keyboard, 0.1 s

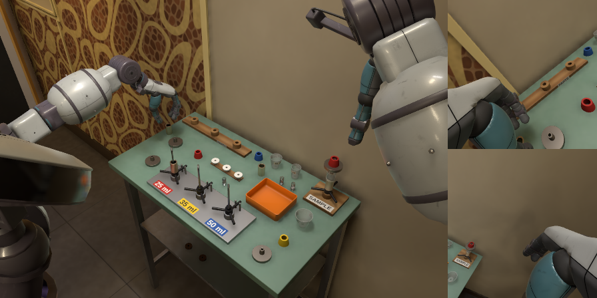R 260 389 551, 0 100 0, 75 0 66, 119, tips 21 -13 152, 30 130 154, 6 130 155. L -232 821 1196, 0 100 -2, -79 -1 -62, 34, tips 21 -31 153, 33 -85 155, 9 -85 155. Base. Camera 934, -1 63 77, 100 2 0

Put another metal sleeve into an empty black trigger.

L> a3 f6 w13 q1
